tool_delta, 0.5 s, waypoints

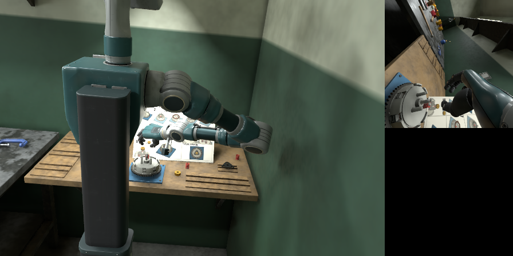R -151 597 1223, -22 78 59, -93 -34 11, 27, tips 15 26 124, 24 68 125, 6 68 125, -10 40 66, -21 39 59. Base. Camera 757, 3 38 92, 100 -9 0

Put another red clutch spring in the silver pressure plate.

R449405505522501564507t500497500i500503500m500503500r500500500l500500500 B500500500
